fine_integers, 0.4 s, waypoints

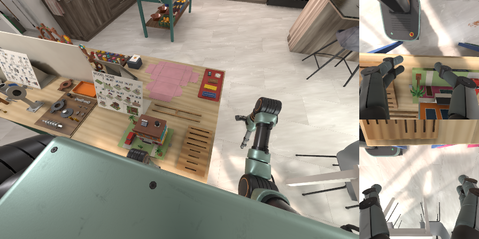R 506 -224 242, -1 0 -100, 100 4 -1, 126, tips 0 -86 139, 12 84 140, -12 85 140. L 190 219 123, 0 -2 -100, 1 100 -2, 63, tips 0 41 145, 12 -40 146, -12 -39 147. Base. Camera 116 20 887, 49 15 -86, 30 -96 0
50611,-22398,24238,-21713,-22637,48,12610,0,-8597,13877,1151,8427,14030,-1152,8527,14015,19020,21883,12257,153,31412,-257,6315,0,4068,14533,1151,-4001,14612,-1152,-3912,14658,0,0,0

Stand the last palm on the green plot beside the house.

50596,-22394,24243,-21720,-22644,38,12610,0,-8647,13850,1152,8438,14017,-1152,8433,14007,18744,21923,12177,151,31435,-258,6285,0,4110,14544,1151,-3995,14613,-1151,-3919,14638,5,9,-1
